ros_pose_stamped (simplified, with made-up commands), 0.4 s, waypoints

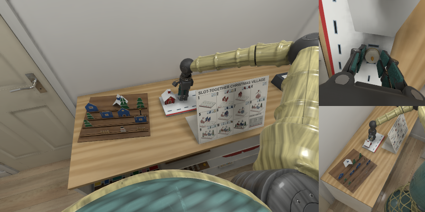R 713 -461 40, 1 0 -100, 95 -30 1, 42. Base. Head -24 49. Camera 122 -32 741, 61 -26 -75, -40 -92 0
pose: {position: {x: 0.7126, y: -0.4607, z: 0.0397}, orientation: {x: 0.806, y: 0.592, z: 0.001, w: 0.003}}
gripper: {position: 0.0416}
base: {forward: 0.0000, left: 0.0000, turn_left: 0.000}
head: {pan: -0.411, tilt: 0.847}

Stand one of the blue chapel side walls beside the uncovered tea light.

pose: {position: {x: 0.7131, y: -0.4607, z: 0.0388}, orientation: {x: 0.806, y: 0.592, z: 0.000, w: 0.000}}
gripper: {position: 0.0466}
